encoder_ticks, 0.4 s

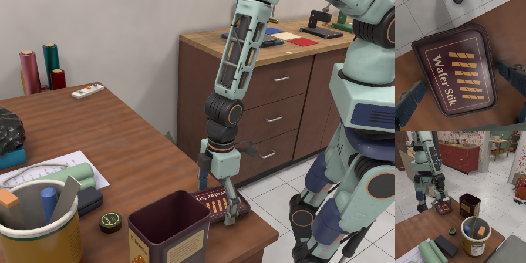R joints -31 58 7 106 -19 17 18, 394 270 770, 0 0 -100, -58 82 0, 138. Torso joints 438. Camera 351 1015 1409, 12 -86 -49, -99 -16 5
1696,2707,2124,3253,1827,2246,2252,138,438

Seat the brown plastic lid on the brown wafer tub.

1695,2707,2124,3254,1827,2245,2253,128,438
